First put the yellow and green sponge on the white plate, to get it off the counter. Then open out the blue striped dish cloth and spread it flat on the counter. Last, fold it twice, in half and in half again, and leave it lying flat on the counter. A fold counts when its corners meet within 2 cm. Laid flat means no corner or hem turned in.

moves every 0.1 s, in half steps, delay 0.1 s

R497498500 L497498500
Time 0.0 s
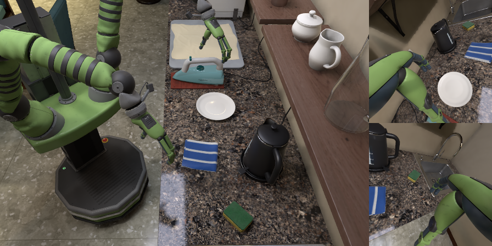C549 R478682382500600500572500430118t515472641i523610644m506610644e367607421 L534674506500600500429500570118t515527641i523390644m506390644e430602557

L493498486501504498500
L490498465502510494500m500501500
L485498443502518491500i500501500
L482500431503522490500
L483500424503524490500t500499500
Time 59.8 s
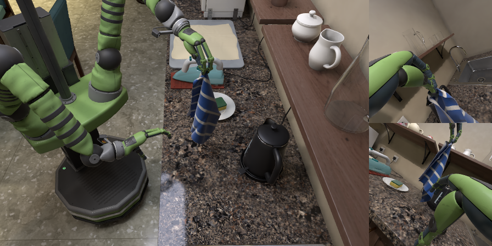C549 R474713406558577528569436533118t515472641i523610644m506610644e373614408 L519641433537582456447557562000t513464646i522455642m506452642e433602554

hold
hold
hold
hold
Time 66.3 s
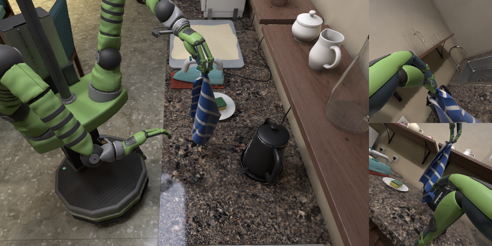C549 R474713406558577528569436533118t515472641i523610644m506610644e373614408 L519641433537582456447557562000t513464646i522455642m506452642e433602554

hold
hold
hold
hold
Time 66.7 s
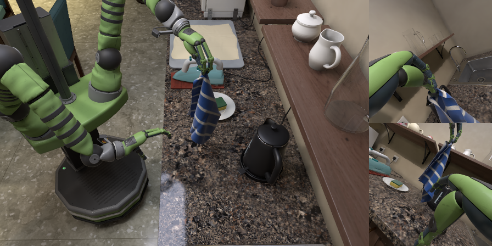C549 R474713406558577528569436533118t515472641i523610644m506610644e373614408 L519641433537582456447557562000t513464646i522455642m506452642e433602554

hold
hold
hold
hold
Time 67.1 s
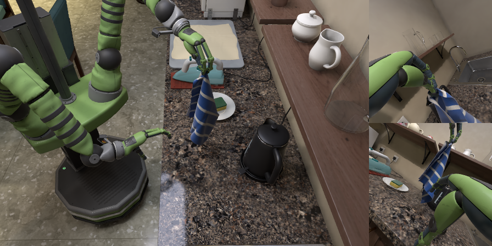C549 R474713406558577528569436533118t515472641i523610644m506610644e373614408 L519641433537582456447557562000t513464646i522455642m506452642e433602554

hold
hold
hold
hold
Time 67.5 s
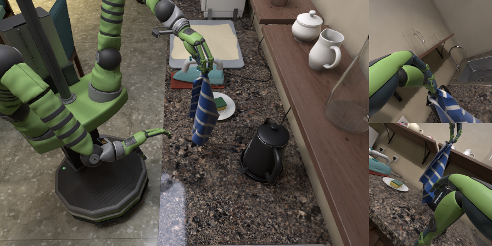C549 R474713406558577528569436533118t515472641i523610644m506610644e373614408 L519641433537582456447557562000t513464646i522455642m506452642e433602554

hold
hold
hold
hold
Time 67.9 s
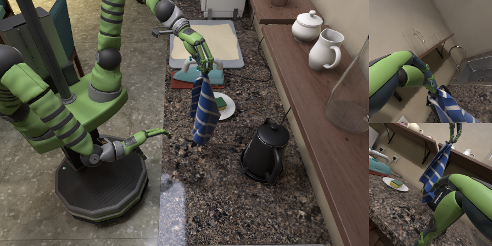C549 R474713406558577528569436533118t515472641i523610644m506610644e373614408 L519641433537582456447557562000t513464646i522455642m506452642e433602554

hold
hold
hold
hold
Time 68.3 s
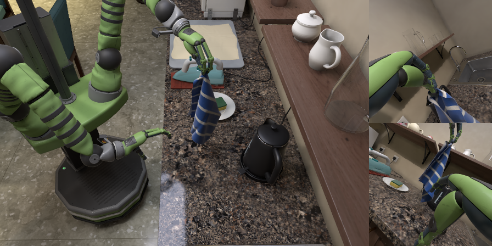C549 R474713406558577528569436533118t515472641i523610644m506610644e373614408 L519641433537582456447557562000t513464646i522455642m506452642e433602554

hold
hold
hold
hold
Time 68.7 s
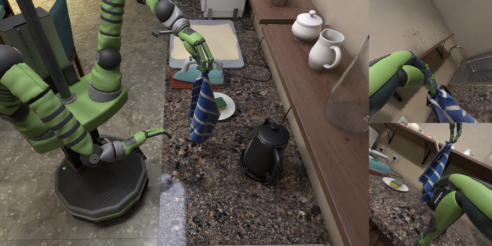C549 R474713406558577528569436533118t515472641i523610644m506610644e373614408 L519641433537582456447557562000t513464646i522455642m506452642e433602554

hold
hold
hold
hold
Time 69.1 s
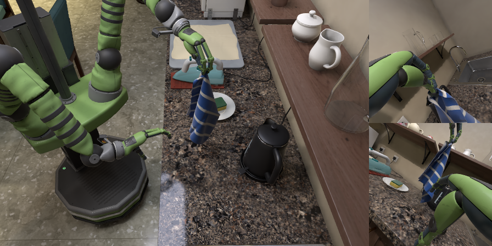C549 R474713406558577528569436533118t515472641i523610644m506610644e373614408 L519641433537582456447557562000t513464646i522455642m506452642e433602554

hold
hold
hold
hold
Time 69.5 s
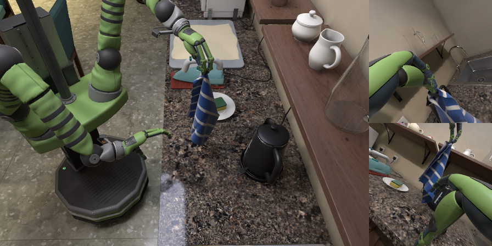C549 R474713406558577528569436533118t515472641i523610644m506610644e373614408 L519641433537582456447557562000t513464646i522455642m506452642e433602554

hold
hold
hold
hold
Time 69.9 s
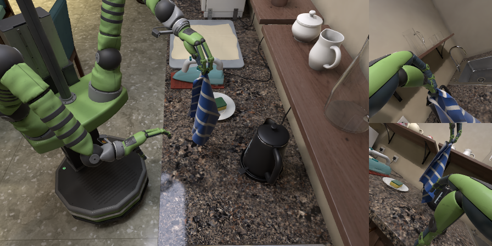C549 R474713406558577528569436533118t515472641i523610644m506610644e373614408 L519641433537582456447557562000t513464646i522455642m506452642e433602554

hold
hold
hold
hold
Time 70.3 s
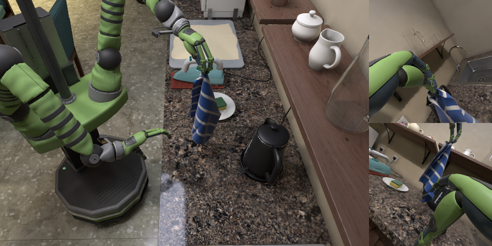C549 R474713406558577528569436533118t515472641i523610644m506610644e373614408 L519641433537582456447557562000t513464646i522455642m506452642e433602554

hold
hold
hold
hold
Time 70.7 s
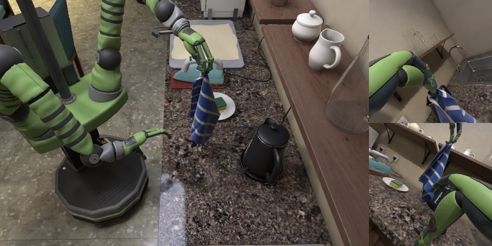C549 R474713406558577528569436533118t515472641i523610644m506610644e373614408 L519641433537582456447557562000t513464646i522455642m506452642e433602554

hold
hold
hold
hold
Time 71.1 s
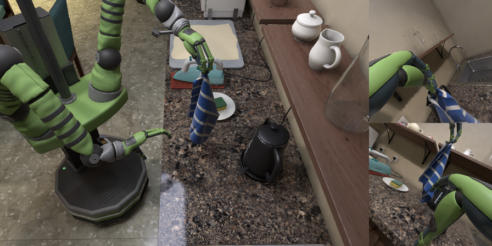C549 R474713406558577528569436533118t515472641i523610644m506610644e373614408 L519641433537582456447557562000t513464646i522455642m506452642e433602554

hold
hold
hold
hold
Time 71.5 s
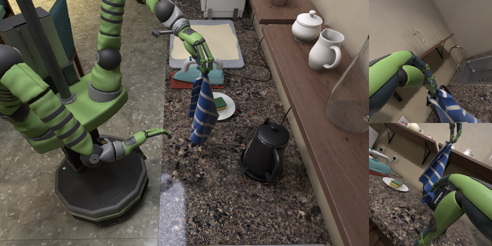C549 R474713406558577528569436533118t515472641i523610644m506610644e373614408 L519641433537582456447557562000t513464646i522455642m506452642e433602554

hold
hold
hold
hold
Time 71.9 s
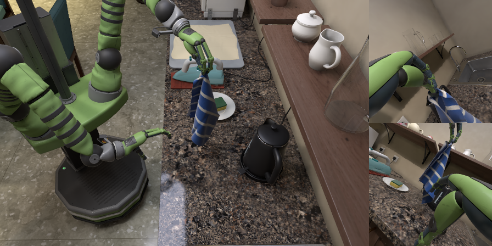C549 R474713406558577528569436533118t515472641i523610644m506610644e373614408 L519641433537582456447557562000t513464646i522455642m506452642e433602554

hold
hold
hold
hold
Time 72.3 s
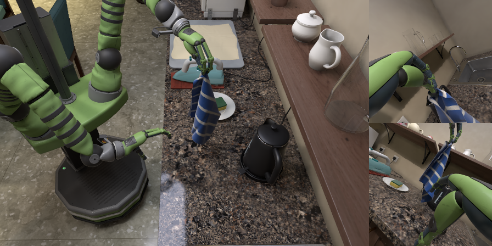C549 R474713406558577528569436533118t515472641i523610644m506610644e373614408 L519641433537582456447557562000t513464646i522455642m506452642e433602554

hold
hold
hold
hold
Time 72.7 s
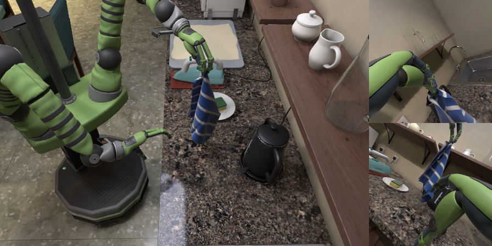C549 R474713406558577528569436533118t515472641i523610644m506610644e373614408 L519641433537582456447557562000t513464646i522455642m506452642e433602554

hold
hold
hold
hold
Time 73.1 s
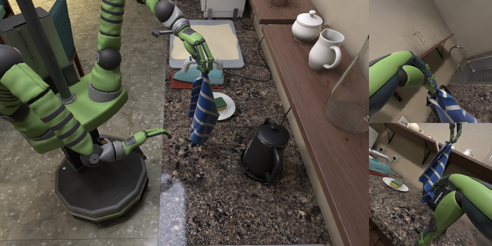C549 R474713406558577528569436533118t515472641i523610644m506610644e373614408 L519641433537582456447557562000t513464646i522455642m506452642e433602554

hold
hold
hold
hold
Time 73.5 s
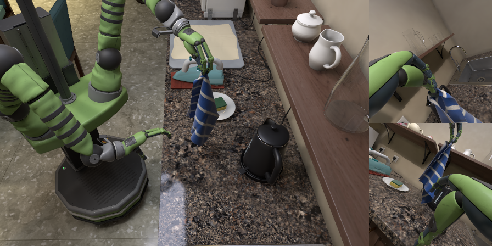C549 R474713406558577528569436533118t515472641i523610644m506610644e373614408 L519641433537582456447557562000t513464646i522455642m506452642e433602554

hold
hold
hold
hold
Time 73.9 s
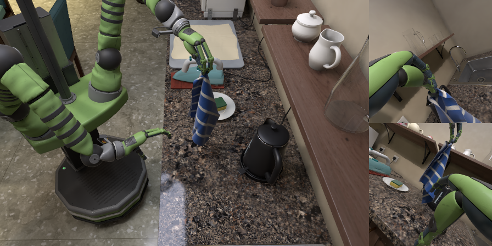C549 R474713406558577528569436533118t515472641i523610644m506610644e373614408 L519641433537582456447557562000t513464646i522455642m506452642e433602554

hold
hold
hold
hold
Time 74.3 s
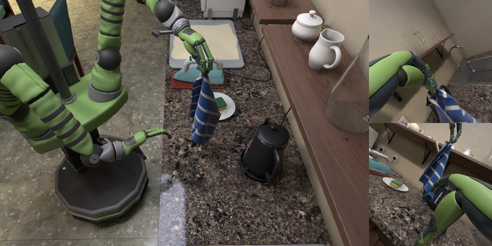C549 R474713406558577528569436533118t515472641i523610644m506610644e373614408 L519641433537582456447557562000t513464646i522455642m506452642e433602554

hold
hold
hold
hold
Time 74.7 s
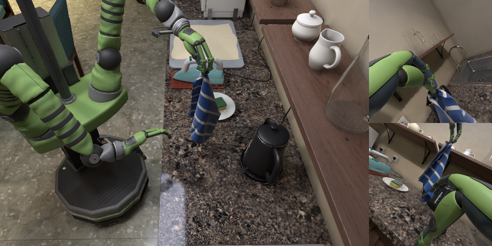C549 R474713406558577528569436533118t515472641i523610644m506610644e373614408 L519641433537582456447557562000t513464646i522455642m506452642e433602554

hold
hold
hold
hold
hold
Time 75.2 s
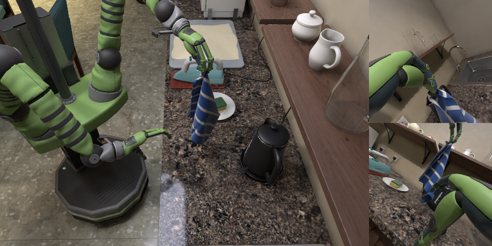C549 R474713406558577528569436533118t515472641i523610644m506610644e373614408 L519641433537582456447557562000t513464646i522455642m506452642e433602554

hold
hold
hold
hold
